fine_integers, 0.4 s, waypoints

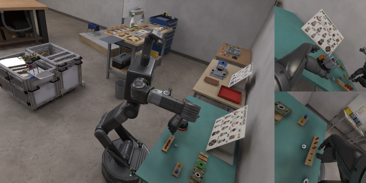R 312 -181 918, -1 0 -100, -45 -90 1, 4, tips 15 33 124, 16 60 125, 7 44 74, -10 40 66, -21 39 60. L 362 112 903, 19 -98 -9, -98 -19 0, 96, tips 15 12 123, 21 -106 124, 4 -106 125, -13 -107 122, -28 -104 102. Base. Camera 105 -1127 1840, -9 82 -56, 97 21 14
31205,-18071,91807,30522,-7180,-200,381,1492,3328,12439,1574,6025,12543,667,4393,7447,-959,4043,6593,-2130,3862,5969,36172,11199,90333,14193,-11725,13039,9600,1506,1198,12309,2108,-10566,12423,397,-10620,12530,-1253,-10690,12154,-2814,-10439,10221,0,0,0

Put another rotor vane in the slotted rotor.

29998,-20964,89852,30983,-5223,-41,401,1503,3356,12432,1567,6018,12542,665,4395,7459,-962,4052,6516,-2111,3859,5975,36145,11115,90354,14194,-11716,13038,9600,1503,1198,12309,2111,-10565,12424,395,-10618,12530,-1256,-10691,12154,-2815,-10437,10222,6,-2,3
